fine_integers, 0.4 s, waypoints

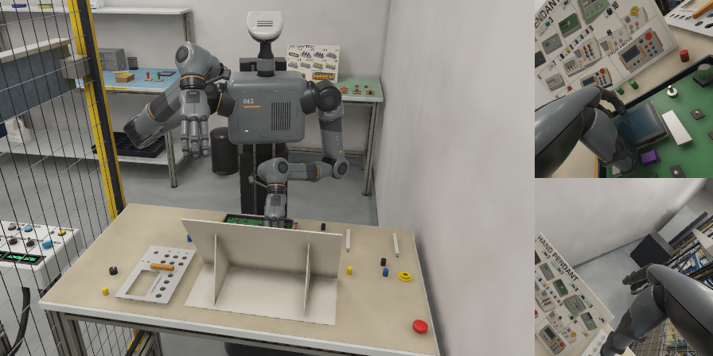R 571 -205 448, 0 0 -100, 100 0 0, 96, tips 17 -13 122, 29 106 123, 6 107 125, -18 107 121. L 387 -10 36, 0 0 -100, -99 11 0, 34, tips 17 -12 117, 27 -79 117, 6 -45 63, -14 -43 57. Camera 1590 -121 863, -89 7 -45, 8 100 0
57054,-20548,44830,-22216,-22206,8,9600,1685,-1260,12197,2906,10596,12350,560,10688,12460,-1797,10679,12108,38674,-1039,3630,20982,-23376,-27,3392,1667,-1185,11670,2671,-7927,11728,560,-4527,6329,-1355,-4277,5666

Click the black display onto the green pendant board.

57014,-20608,44811,-22220,-22201,5,9600,1683,-1259,12197,2905,10594,12350,560,10686,12460,-1797,10676,12109,38725,-1038,3338,20979,-23375,-29,1977,1971,-3272,11250,2576,-6001,11189,560,-4529,6320,-1346,-4286,5668
